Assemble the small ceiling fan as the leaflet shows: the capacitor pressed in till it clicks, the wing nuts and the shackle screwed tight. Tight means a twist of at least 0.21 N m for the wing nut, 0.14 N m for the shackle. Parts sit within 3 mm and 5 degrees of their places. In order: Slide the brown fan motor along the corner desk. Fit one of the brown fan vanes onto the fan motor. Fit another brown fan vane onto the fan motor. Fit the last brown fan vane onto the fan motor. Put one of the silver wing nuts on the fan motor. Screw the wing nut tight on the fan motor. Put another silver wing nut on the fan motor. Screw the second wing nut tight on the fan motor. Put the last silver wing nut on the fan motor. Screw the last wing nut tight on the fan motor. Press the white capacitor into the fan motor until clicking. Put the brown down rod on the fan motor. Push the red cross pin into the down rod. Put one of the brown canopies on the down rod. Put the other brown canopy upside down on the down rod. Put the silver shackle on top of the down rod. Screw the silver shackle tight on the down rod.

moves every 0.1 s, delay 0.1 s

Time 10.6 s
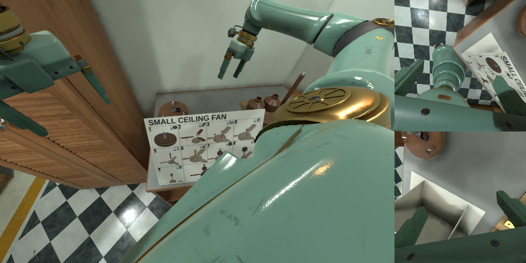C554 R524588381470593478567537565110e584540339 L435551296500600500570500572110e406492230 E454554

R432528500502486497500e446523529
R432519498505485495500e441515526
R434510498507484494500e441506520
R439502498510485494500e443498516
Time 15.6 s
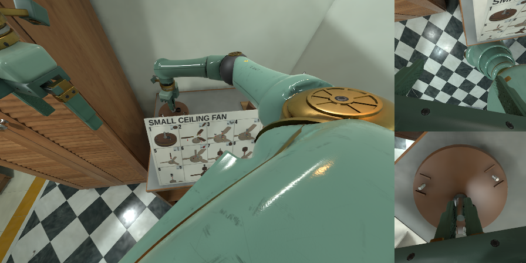C554 R463628381500600500530500595014e526556350 L435550293500600500596500471110e398504231 E454554

R499489497500497500500
R500488494500493501500
R502488491501490501500
R503490489500488501500
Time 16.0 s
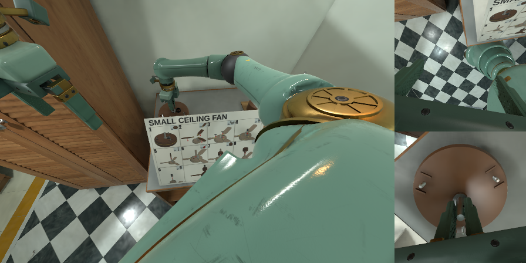C554 R464627378500600501521499598013e529555350 L435550293500600499596500471110e399504230 E454554

R504485489499488500500
R504486490499488500500
R502489489500488500500
R502492489501487500500
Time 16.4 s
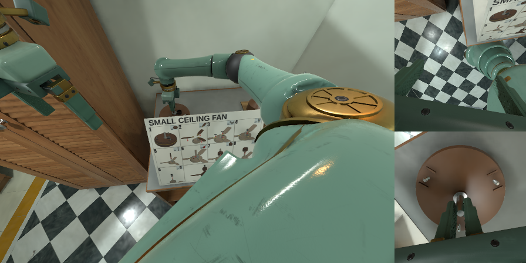C554 R465625374500600500503500600013e532554351 L435550293500600499596500471110e399504230 E454554

R503493489500488500500e504498501
R503495490500489500500e504498501 L501499498
R503496491500490500500e503499501
R503498493500493500500e502500501
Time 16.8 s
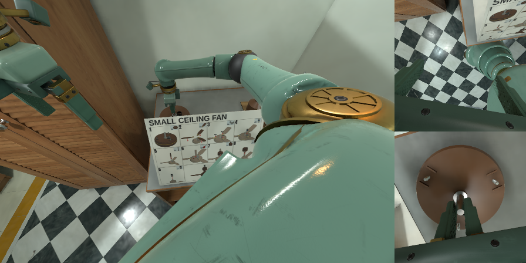C554 R466625371500600500486500599014e534555351 L435550293500600500596500471110e399504231 E454554

R503500496e502502500
R503503497e500502500
R503505497e499502500
R503506497e499503500
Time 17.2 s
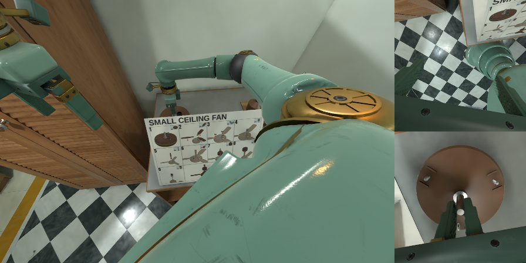C554 R466625371499600500483500599014e534555351 L435550294500600500596500471110e398504231 E454554

Re499503500
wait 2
R503509497
R503511497500499499500
R503509497500498499500
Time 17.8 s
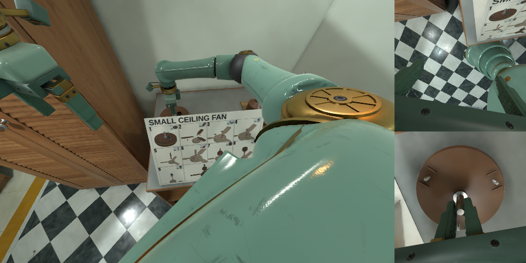C554 R465625371499600500483499598014e534555352 L435550294500600500596500471110e398504231 E454554

R503506496499496499500
R503505497499493499500
R502504497500490499500
R502504497500489499500
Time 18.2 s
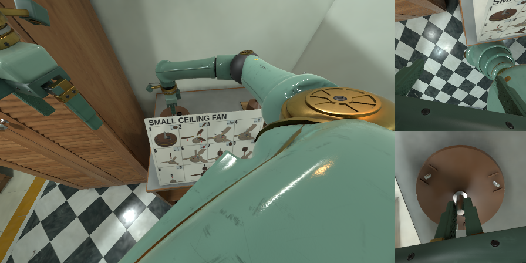C554 R466625371499600500474500597014e534555351 L435550293500600500596500471110e398504231 E454554

R502504497500490499500
hold
hold
hold
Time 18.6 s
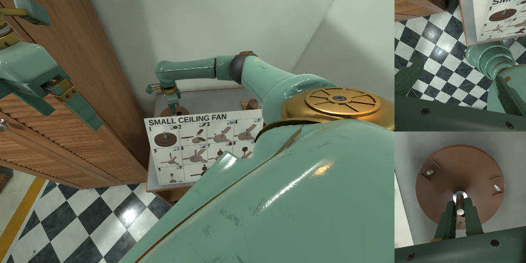C554 R466625371499600500466499594014e534555351 L435550293500600500596500471110e398504231 E454554

R501502497499499499500
R501500496
R501499496
R501497496
R501497497499498499500
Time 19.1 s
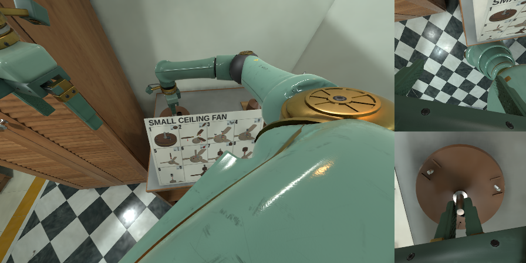C554 R466625370500600500465500594014e534555351 L435550293500600500596500471110e399504231 E454554

R500497498499496500500
R500496498500493500500
R500496499500491500500e497499501
R500497499500490500500e497499501
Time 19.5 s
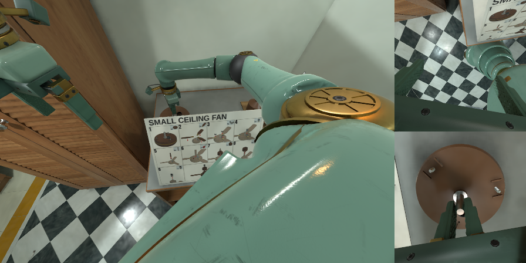C554 R466625370501600500457501590014e534555351 L435550293500600500596500471110e399504231 E454554

R501497499500491500500
hold
R501497499500498500500
hold
